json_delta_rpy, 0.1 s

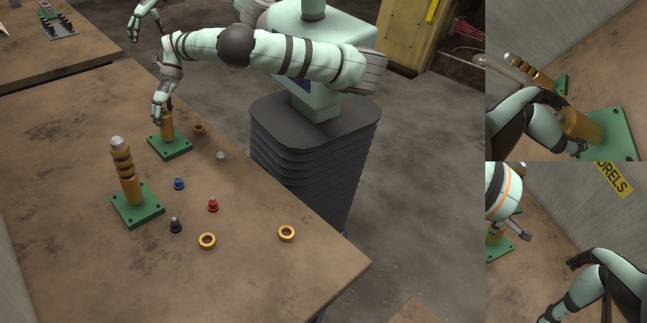R 424 -320 268, -1 0 -100, 98 20 -1, 81, tips 13 -10 103, 18 89 104, 3 89 105. L 477 -101 112, 0 0 -100, -75 -66 0, 50, tips 13 -8 105, 20 -71 105, 5 -71 105. Base. Camera 692 733 705, -37 -63 -68, -87 50 0

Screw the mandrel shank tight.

{"left": {"grip": 0.58, "thumb": {"thumb_x": 0.0, "thumb_y": -2.8, "thumb_z": 0.0}, "index": {"index_x": 0.0, "index_y": 3.1, "index_z": 0.0}, "middle": {"middle_x": 0.0, "middle_y": 2.8, "middle_z": 0.0}}}
